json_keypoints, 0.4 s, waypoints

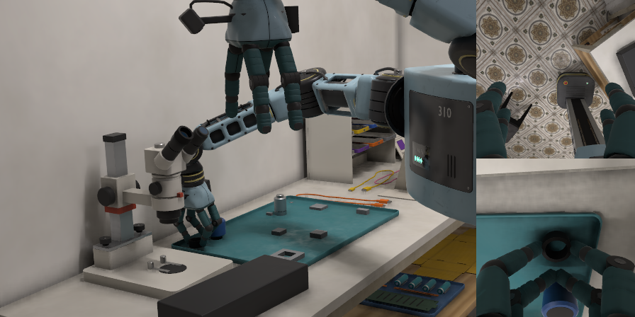R 395 -576 26, -11 -8 -99, 59 -81 0, 26, tips 19 -20 130, 19 22 131, -19 6 126, -19 -5 126. L 495 237 430, 0 0 -100, 0 -100 0, 112, tips 19 66 131, 19 -66 131, -19 -66 131, -19 66 131. Base. Camera 773 1108 567, -27 -94 -20, -96 28 -5
{"right": {"points": [408.4, -566.5, 144.5, 381.1, -557.8, 25.7, 408.4, -595.0, 25.6], "thumb": [18.6, -20.0, 130.2], "index": [18.6, 22.2, 130.6], "middle": [-18.6, 5.6, 125.8], "ring": [-18.6, -5.2, 125.7]}, "left": {"points": [495.0, 236.9, 549.6, 494.7, 171.1, 429.5, 494.8, 302.8, 429.6], "thumb": [18.6, 66.1, 131.0], "index": [18.6, -66.1, 131.0], "middle": [-18.6, -66.1, 131.0], "ring": [-18.6, 66.1, 131.0]}, "base": [0.0, 0.0, 0.000]}

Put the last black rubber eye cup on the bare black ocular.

{"right": {"points": [407.9, -565.7, 170.0, 385.2, -563.1, 51.2, 403.4, -587.9, 51.1], "thumb": [18.6, -1.6, 123.3], "index": [18.6, -6.3, 118.1], "middle": [-18.6, -4.8, 120.4], "ring": [-18.6, 5.2, 120.3]}, "left": {"points": [494.8, 236.9, 549.7, 494.6, 171.2, 429.6, 494.6, 302.9, 429.8]}, "base": [-0.1, 0.0, 0.000]}
